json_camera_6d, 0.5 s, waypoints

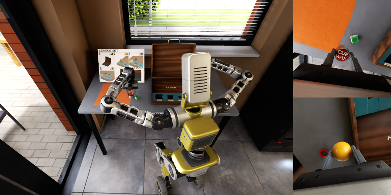R 452 -128 1247, 1 72 70, -100 -1 3, 56. L -120 -24 1148, 1 73 69, 100 -5 4, 42. Base. Camera 860, -1 -72 -69
{"right": {"position": [0.452, -0.128, 1.247], "rotation": [-0.027, 0.695, -0.718, -1.000, -0.010, 0.028], "gripper": 0.056}, "left": {"position": [-0.120, -0.024, 1.148], "rotation": [-0.069, -0.685, 0.725, 0.998, -0.054, 0.044], "gripper": 0.042}, "base": [0.000, 0.000, 0.000]}

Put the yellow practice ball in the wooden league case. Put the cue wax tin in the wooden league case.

{"right": {"position": [0.260, -0.082, 1.201], "rotation": [-0.027, 0.693, -0.721, -1.000, -0.015, 0.023], "gripper": 0.046}, "left": {"position": [-0.132, -0.039, 1.161], "rotation": [0.027, -0.688, 0.725, 1.000, 0.014, -0.024], "gripper": 0.032}, "base": [0.000, 0.000, 0.000]}
